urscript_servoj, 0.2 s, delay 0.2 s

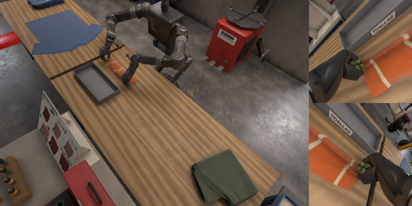R joints 72 40 -71 105 47 -84 57, 527 -155 33, -12 -6 -99, 99 5 -12, 6, tips 16 38 124, 21 59 125, 4 59 125, -12 57 122, -28 59 109. L joints 97 44 -104 104 59 -64 69, 536 173 32, -12 0 -99, -99 1 12, 3, tips 16 -41 123, 21 -58 125, 4 -59 125, -12 -57 122, -28 -59 109. Torso joints 230. Base. Camera 1051 1012 1095, -42 -42 -81, -76 65 6
servoj([1.2624, 0.6920, -1.2420, 1.8327, 0.8142, -1.4628, 0.9931]) # right
rq_move(238) # right
set_thumb([0.016, 0.038, 0.124]) # right
set_index([0.021, 0.059, 0.125]) # right
set_middle([0.004, 0.059, 0.125]) # right
set_ring([-0.012, 0.057, 0.122]) # right
set_little([-0.028, 0.059, 0.109]) # right
servoj([1.6948, 0.7595, -1.8106, 1.8065, 1.0351, -1.1172, 1.2078]) # left
rq_move(247) # left
set_thumb([0.016, -0.041, 0.123]) # left
set_index([0.021, -0.058, 0.125]) # left
set_middle([0.004, -0.059, 0.125]) # left
set_ring([-0.012, -0.057, 0.122]) # left
set_little([-0.028, -0.059, 0.109]) # left
set_torso([0.230])
set_base([0.000, 0.000, 0.0000])

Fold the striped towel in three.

servoj([1.2545, 0.7016, -1.2419, 1.8543, 0.7875, -1.4514, 1.0089]) # right
rq_move(197) # right
set_thumb([0.015, 0.027, 0.124]) # right
set_index([0.021, 0.066, 0.125]) # right
set_middle([0.004, 0.066, 0.125]) # right
set_ring([-0.012, 0.066, 0.122]) # right
set_little([-0.028, 0.068, 0.109]) # right
servoj([1.6925, 0.7708, -1.8109, 1.8333, 0.9925, -1.1128, 1.2328]) # left
rq_move(198) # left
set_thumb([0.015, -0.028, 0.124]) # left
set_index([0.021, -0.067, 0.126]) # left
set_middle([0.004, -0.067, 0.125]) # left
set_ring([-0.012, -0.067, 0.122]) # left
set_little([-0.028, -0.069, 0.109]) # left
